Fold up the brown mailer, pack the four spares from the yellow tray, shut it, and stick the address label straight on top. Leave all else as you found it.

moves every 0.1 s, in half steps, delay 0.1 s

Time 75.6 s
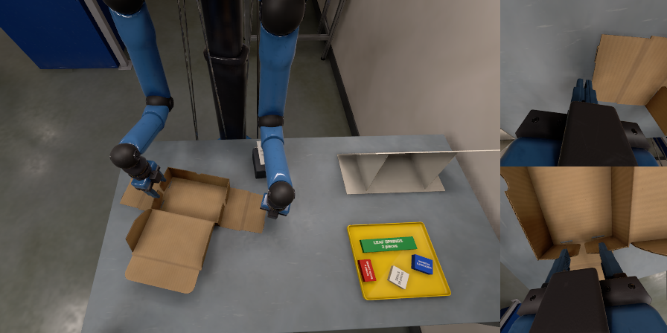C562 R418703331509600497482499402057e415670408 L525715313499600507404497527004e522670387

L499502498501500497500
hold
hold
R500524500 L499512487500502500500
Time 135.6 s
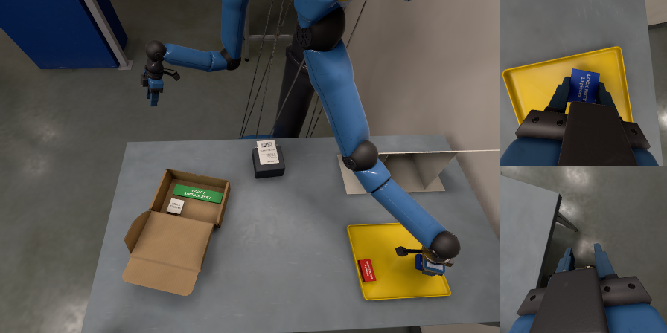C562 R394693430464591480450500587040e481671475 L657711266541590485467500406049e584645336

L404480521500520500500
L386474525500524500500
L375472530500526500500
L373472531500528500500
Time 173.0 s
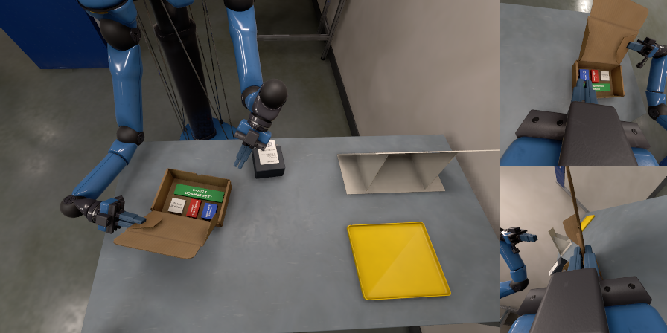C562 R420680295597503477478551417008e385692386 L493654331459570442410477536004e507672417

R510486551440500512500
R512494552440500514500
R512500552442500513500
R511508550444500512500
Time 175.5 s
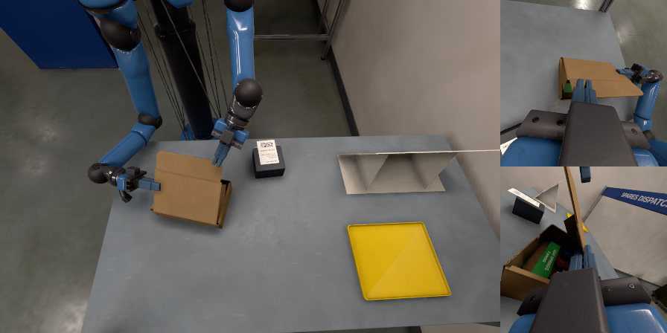C562 R427685326598498478483428433007e392703413 L470656334458571443410477538004e492675418

L396510512
L414508508500502500500
L434506505
L464508503500502500500
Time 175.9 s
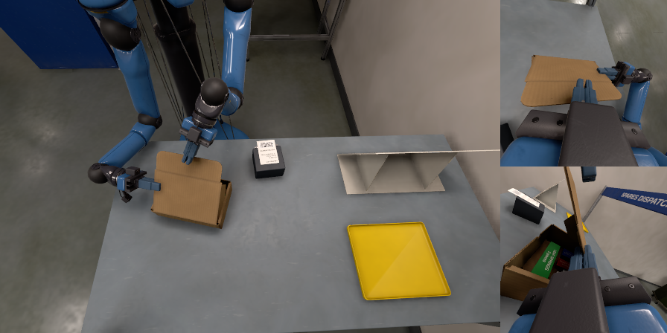C562 R427685326598498478483428433007e392703413 L449658336458571444411477539004e481677420

L489512505
L504524524504500500500
L511540543510500498500
R499502498499502498500 L511554543513500499500
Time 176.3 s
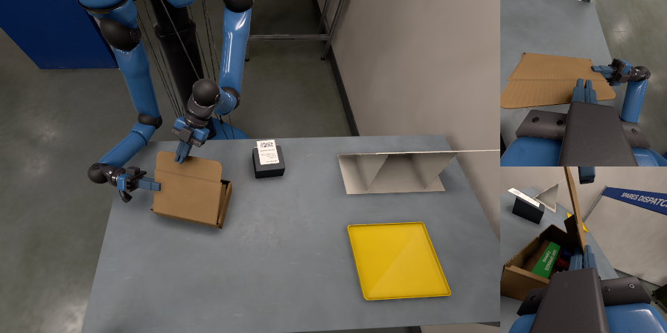C562 R427685326598498478483428433007e392703413 L447662340458572445411477538004e481681424

R497504499497502497500 L507564536514502498500
R497502499497502497500 L504574523518502496500
R498502501495502498500 L500580511518500496500
R499504503488502499500 L500576500515500495500
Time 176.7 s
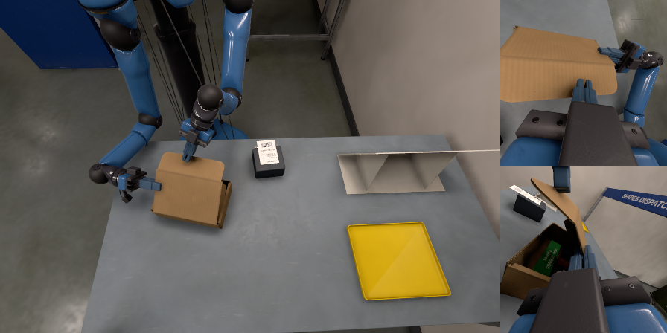C562 R427686326598498479485425436007e393703414 L448676346459578453410474536003e482686430

R500506504487502499500 L498570495515500495500
R501508506487504499500 L497558488514500496500
R501508506485504500500 L496550486510500498500
R501506506487502499500 L496538486506500499500
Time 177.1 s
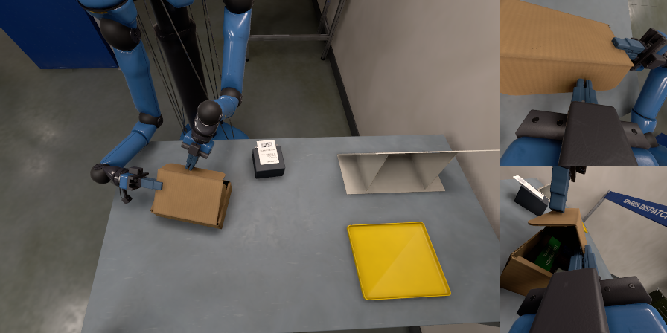C562 R427689328598498478486417446007e393704416 L448688345461583461410473534004e482686431

R501506508488500497500 L496532486
R501510508486500498500 L499526494
R502514510482500499500 L502524504
R503518512478500501500 L501526508
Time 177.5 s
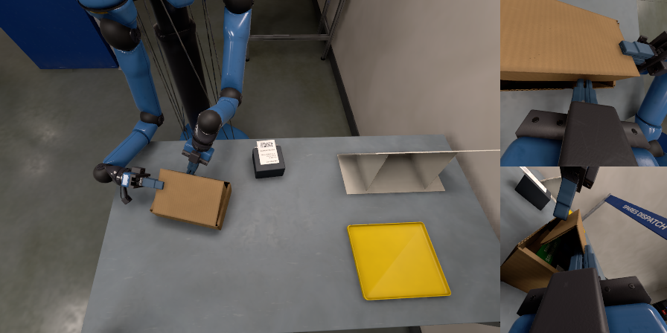C562 R427691329598498478488412455007e394704417 L447694343461584462410473533003e482687432

R505520511477498502500 L502524510
R504512509487498499500 L501514506
hold
hold
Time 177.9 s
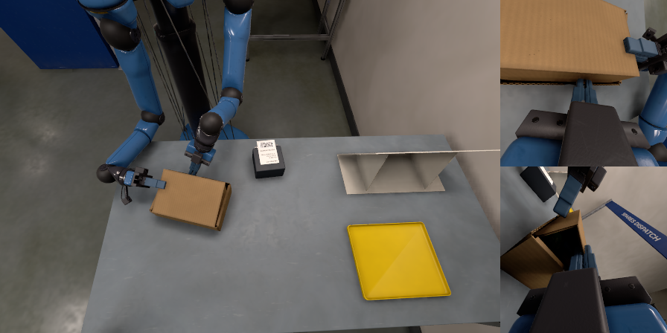C562 R427694331597497478490405469007e394704419 L448698345461584463410473533004e483689435

R502502504501498497500
L498494496
L502478499499500498500
L508458499498498496500
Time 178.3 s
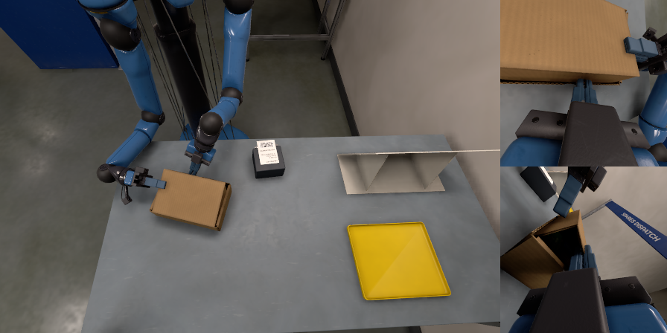C562 R427694331597497478490406469007e394704419 L448697345462584463409473533004e483689434

L514440478498496490500
L517432455495496485500
L508452439496498486500
R501502502501498497514 L500484436499498492500
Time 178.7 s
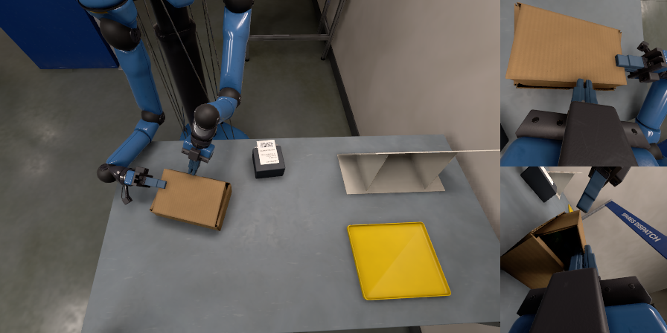C562 R427694331597497478490406469006e394704419 L451685337470586460407482531004e480680424

R500498500 L499510459
R500496500 L498524486
L500520500
R498498501499500498515
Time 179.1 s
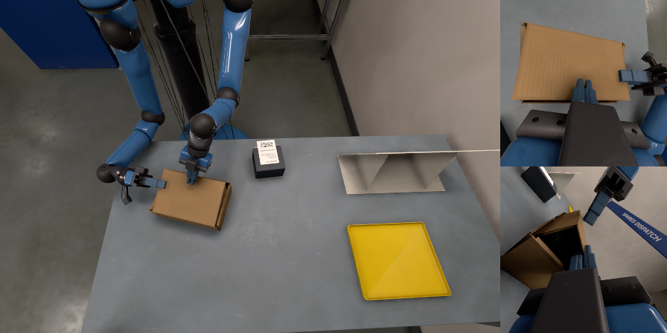C562 R427694331598497478490406468016e394704419 L451688332471587460406484531004e480678422

R482498504
R464498507
R450500511
R444502512499500498503
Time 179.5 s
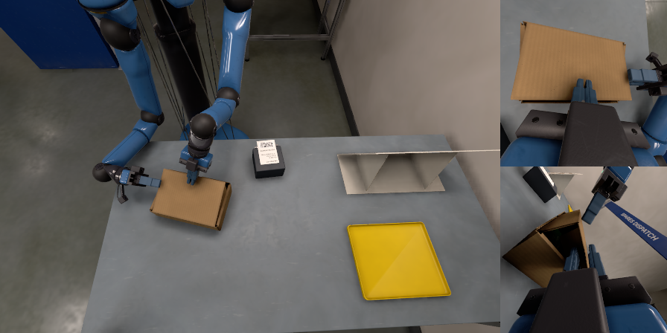C562 R420694332598497478490406468021e393704419 L451688332471587459406484531004e480679422

R452502511
R467502508 L500504500
R484500503 L500514504
R496500500 L501528508
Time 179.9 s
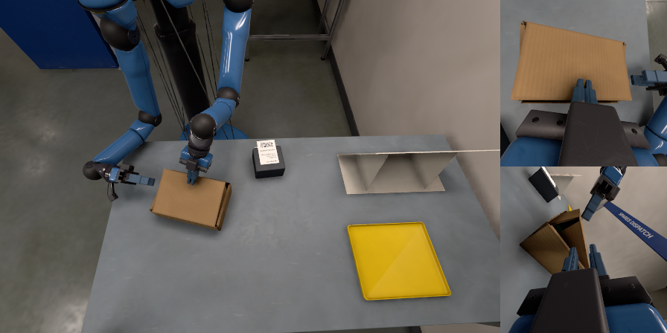C562 R412694334597496478489406469024e391704418 L451689332471587459406484531004e480679423

L502534510
L502534510
L501530508
L501528506
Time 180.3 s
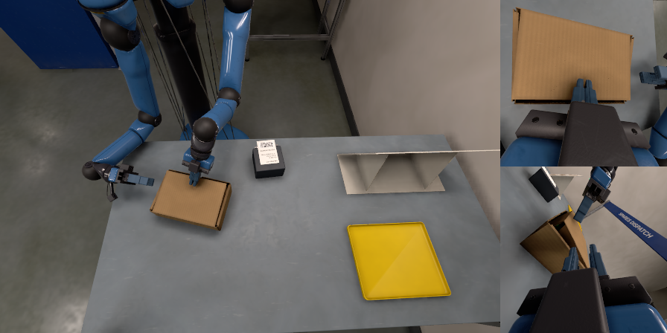C562 R412694334598496478489406469024e391704418 L451695334471587459406484531004e481682426

L500524504
L499520503
L501516502
L500510500
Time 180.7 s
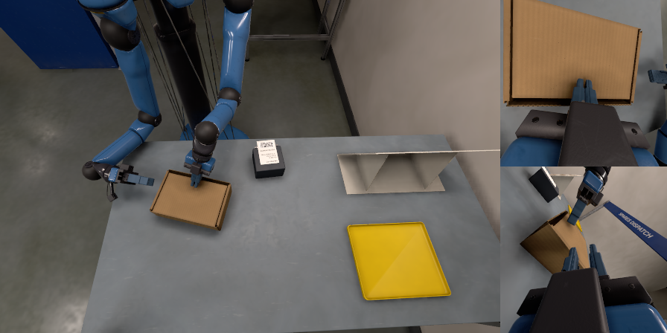C562 R412694334598496478489406469024e391704418 L451701334471587459406484531004e481685429

hold
hold
R509490491516510502503 L500492500
R519480483534522502495 L500478500
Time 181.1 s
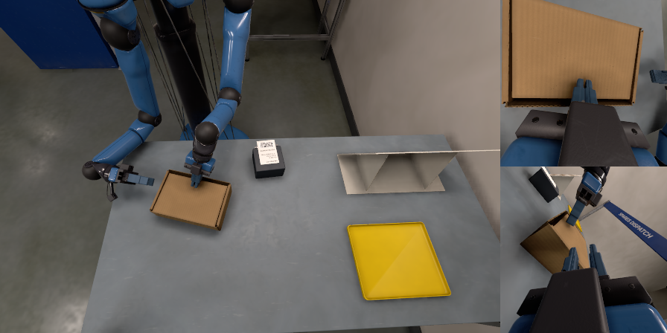C562 R413694334597497477489406467024e391704418 L451701334471587459406484531004e481685429

R524476480544532504500 L500462500
R526472480551536506492 L500456500499498503504
R528470479553538505500 L499456498496486511500
R527472477552540503500 L503458501493470523506
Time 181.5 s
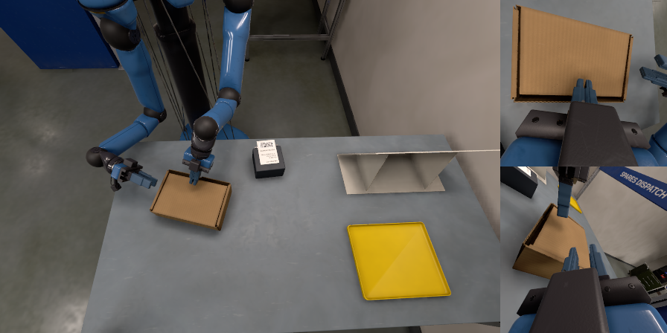C562 R419688328587515453479425437024e396705426 L451692334470585457406481527005e481683427

R525474478554540502500 L525470522492460530500
R525474482554538504494 L552482542490454535504
R526472484554538504500 L573494559487450539500
R526472484554538504500 L584502570487450539503
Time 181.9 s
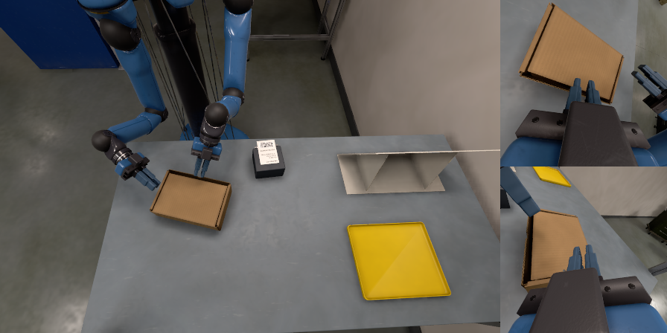C562 R425682324570540441459455421011e396705423 L461687342467573439410457497013e487693441

R524474485554538504500 L588504574489450538500
R520478487553538505497 L591504575489450538503
R514498492547534503505 L591506575489450538500
R507520497541530503500 L593508575489450538504
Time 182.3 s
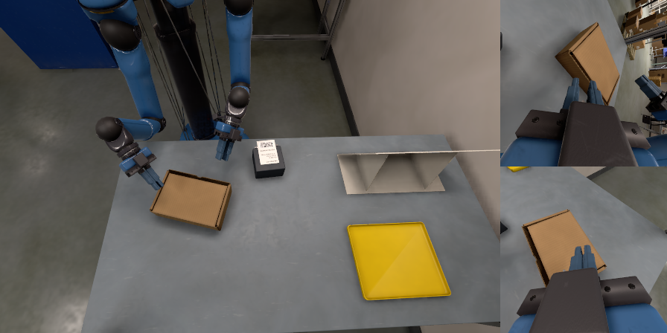C562 R429678321553562443440480422005e397702409 L479688357473559424429435474019e492702461

R502526499530522504500 L595506576486450537500
R499522503521514502500 L595504576486448537503
R499514503511506500500 L594506576489448538500
L591506575488450536500
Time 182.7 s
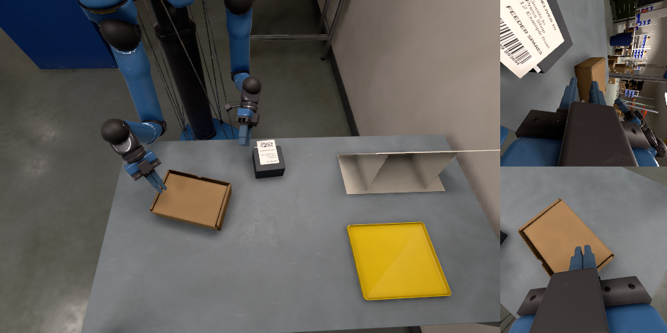C562 R429683321544575450429495430006e400700402 L502689376492545411470414459026e489705494

L581506567488456532500
R498500501 L568506555492464526504
L554506542494472520500
L537504529495480513500
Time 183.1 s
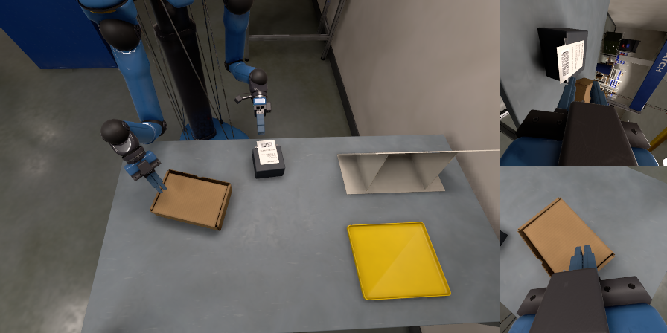C562 R429683321544575450429495430006e400700403 L517690389509538408500408462030e481702508

L518504516499488507500
L506502504
hold
hold
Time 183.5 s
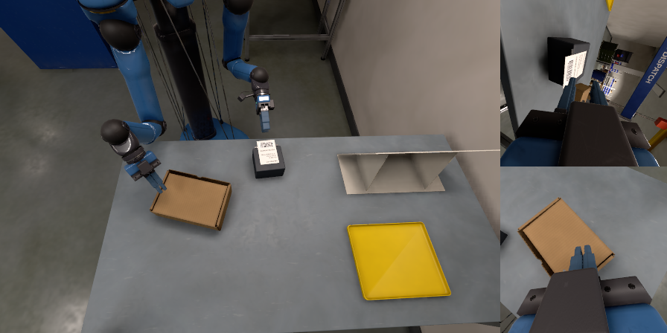C562 R429683321544575450429495430006e400700403 L520690390513538408505408462030e479701509

hold
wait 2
L498512501486500498500
L499524503474502496500
L501528506472500495500
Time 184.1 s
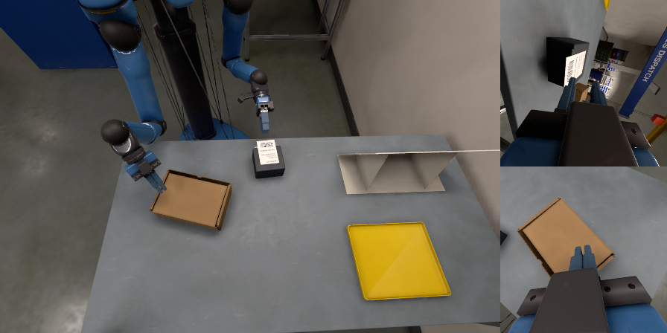C562 R429683321544575450429495430006e400700403 L519693390512529405504404471030e476699514

L501526506472500495500
L498528505472500497500
L502528495472498497500
L505528478477500497500
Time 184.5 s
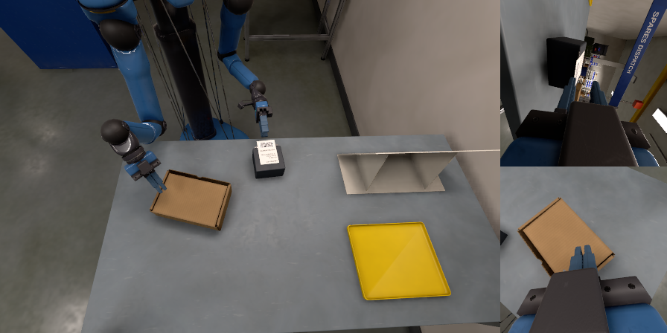C562 R429683321544575450429495430006e400700403 L519699391513508401501400492030e473697519

L509524465484500498500
L508514459
L504506470497500499470
L501500487
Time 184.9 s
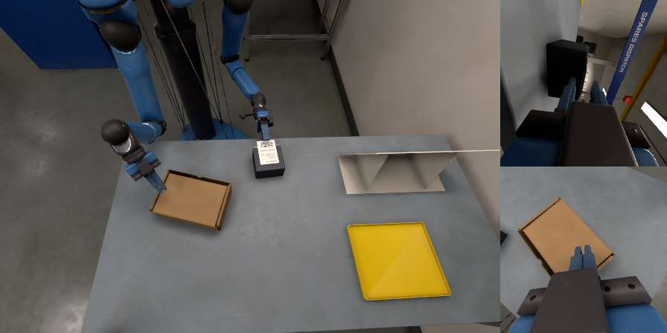C562 R429683321544575450429495430006e400700403 L521703383514500401500400500030e478700513

hold
hold
hold
hold
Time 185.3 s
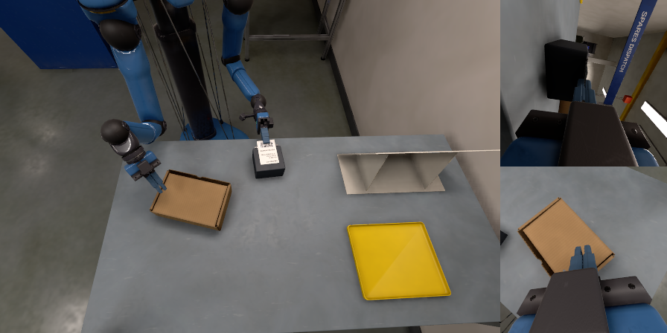C562 R429683321544575450429495430006e400700403 L521703383514500401500400500000e478700513

hold
hold
L500492509
L498482516
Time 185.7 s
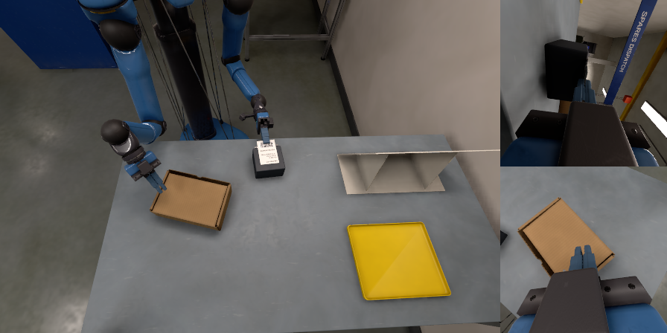C562 R429683321544575450429495430006e400700403 L521702384513500401500400500000e478700513

L496470526
L496456530
L498440525
L494432511
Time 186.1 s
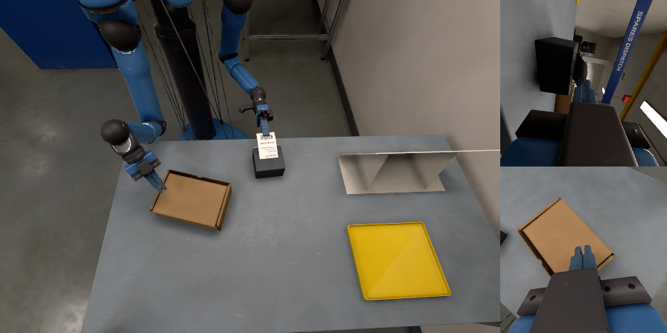C562 R429683321544575450429495430006e400700403 L520695389514500401500400500000e475698517

L471454484499502498500
L444482459498506496500
L436494450498506495500
L434496451498506495500
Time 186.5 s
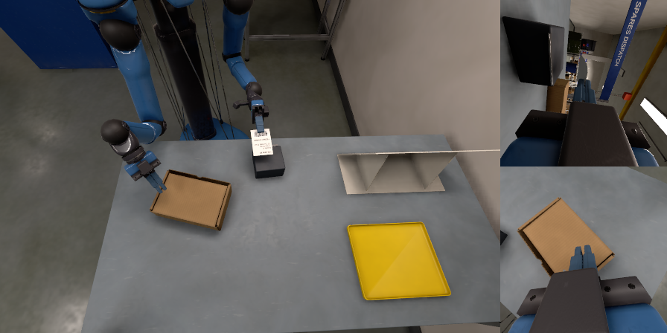C562 R429683321544575450429495430006e400700403 L512687384511500401498400500000e479698518

L435496453497506497500
L434496451497506497500
L432496452498508495500
L431498450498508495500
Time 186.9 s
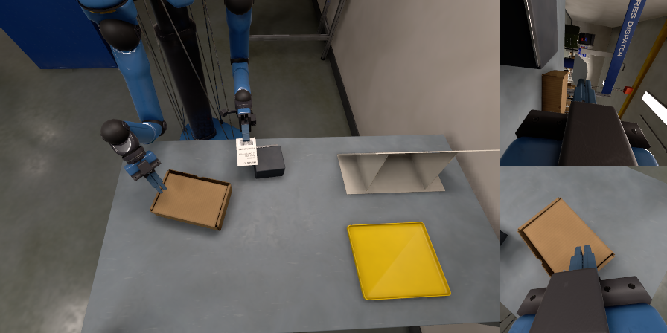C562 R429683321544575450429495430006e400700403 L496686372506496400494400503000e491702509

L420498439498508495500
L409498429498508495500
L404500423500510496500
L403502421505514496500
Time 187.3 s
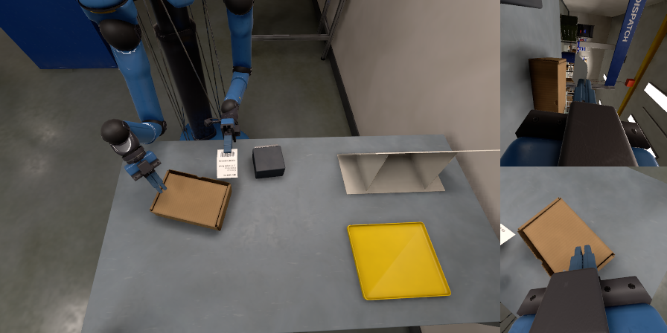C562 R429683321544575450429495430006e400700403 L479685359500494400491401506000e493704497

L408504418515516500500
L415506418524518505500
L425508426529520507500
L442508439529518507500
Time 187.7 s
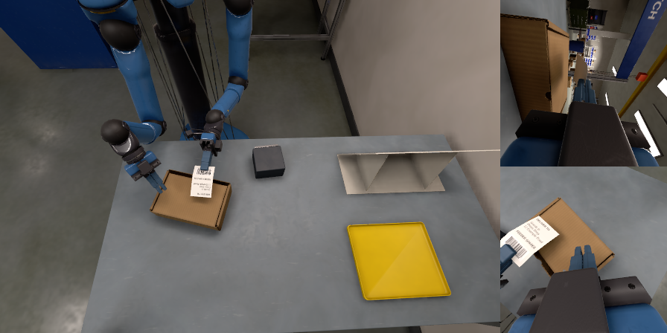C562 R429683321544575450429495430006e400700403 L458686338487509401493401492000e487704470

L458506455523514507500
L471504469515510504500
L486502484510506502500
hold
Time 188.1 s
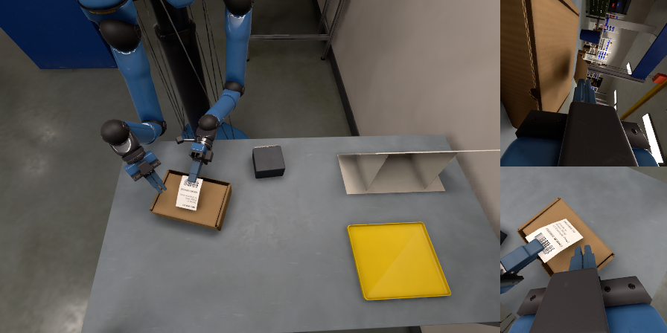C562 R429683321544575450429495430006e400700403 L451687331479521405495402480000e484701460

L501500502
hold
R504500498 L500504500
R516508493503500503500 L500522500
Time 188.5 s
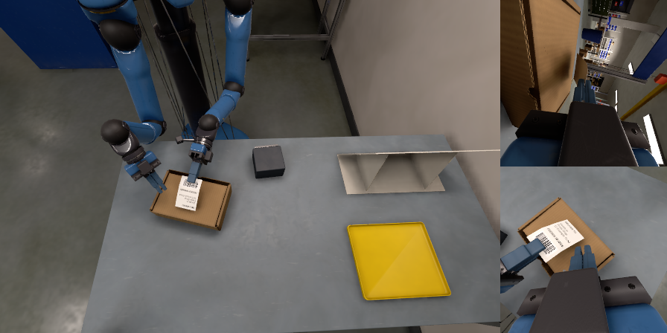C562 R429683321544575450429495430006e400700403 L451687331478521405495402479000e484701460

R532516483508498503500 L501542502
R552524474511496504500 L503548501
R561530470511496506500 L502542499
R559534471511496504500 L500524500
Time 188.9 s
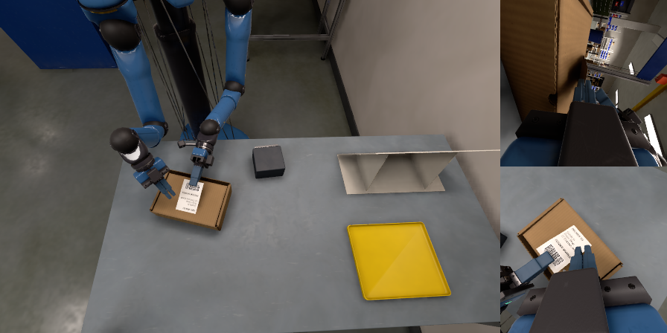C562 R440689316543580457431498428006e404698397 L451697331478521405495402479000e485702462

R548536476508496503500
R529540487505498502500
R511544495
R502538499
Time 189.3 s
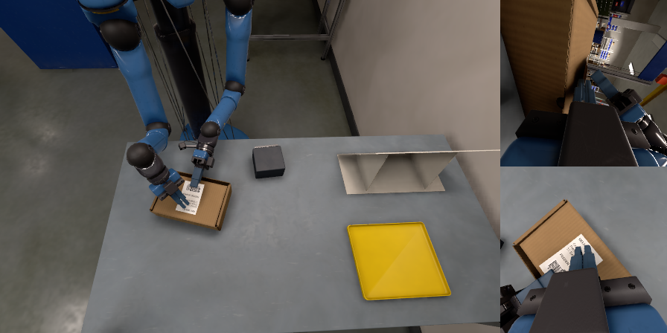C562 R447698312542582462432501427006e407698397 L451698331478521405495402479000e485702462

R499528503
R499516503
hold
hold
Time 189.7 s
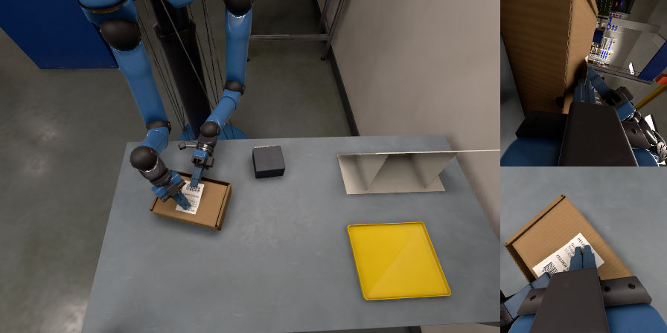C562 R447700312543581461432500427006e406699399 L451698331478521405495402479000e485702462

L500500500500500500514
L500500500500500500512
R498512501503500503500
hold
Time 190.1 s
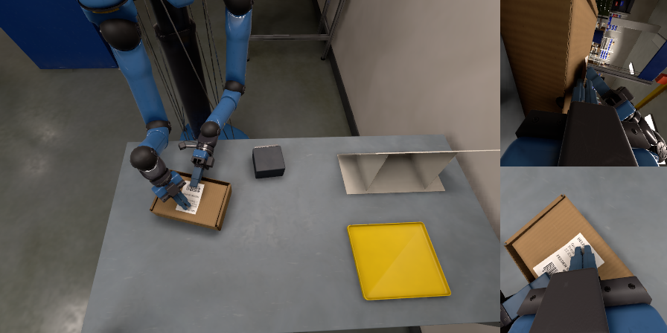C562 R447700313542582461432500427006e406699399 L451698331478521405495402479012e485702462

hold
hold
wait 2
L503498507
L507494525
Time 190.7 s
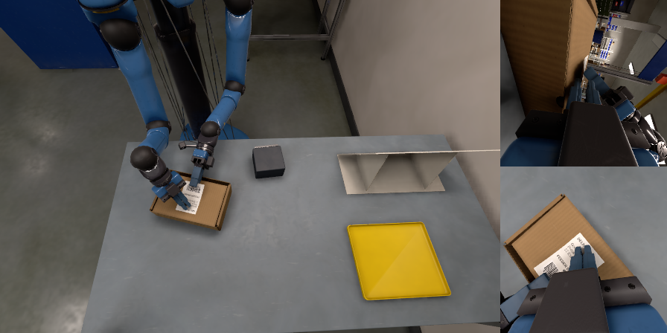C562 R447700313542582461432500427006e406699399 L451698331478521405495402479012e485702462

L509488540500500500503
L511480548
L513470558500500500521
L516458570
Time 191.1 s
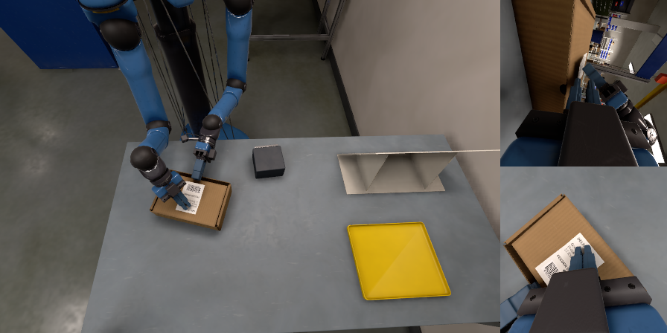C562 R447700313542582461432500427006e406699399 L453694341478521405495402479022e488704473

R499506503 L517452571500500500535
R500498504 L515450563
R504492518 L512456552500500500533
R507488536 L506466539
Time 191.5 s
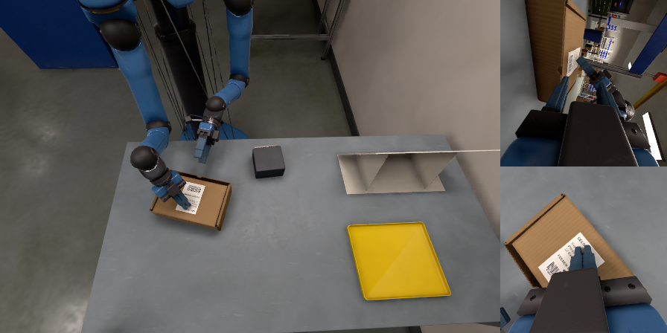C562 R447700313542582461432500427006e407699399 L457684356478521405495402479069e491705483

R509496544 L503480525
R507506536 L500490511
R505514520 L501498502
R501516506
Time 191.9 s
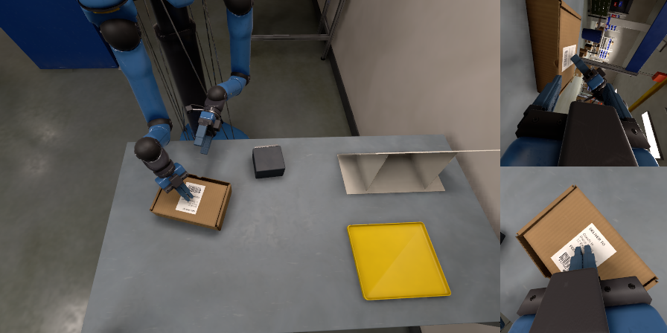C562 R449700322542582461432500427006e406701405 L458680361478521405495402479080e491705484

R501512502
hold
R501508502
R500498504
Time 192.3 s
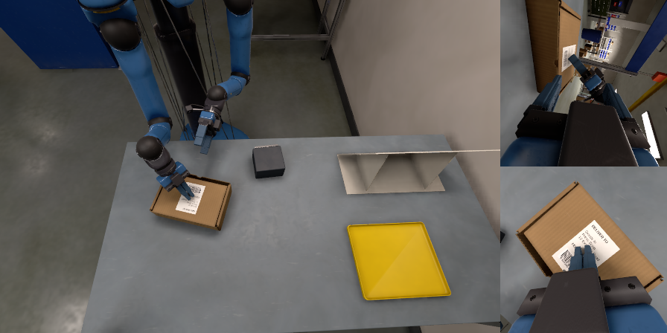C562 R449700322542582461432499427006e406701406 L458680361478521405495402479080e491705485

R504492518
R507490536
R509496544
R507506536
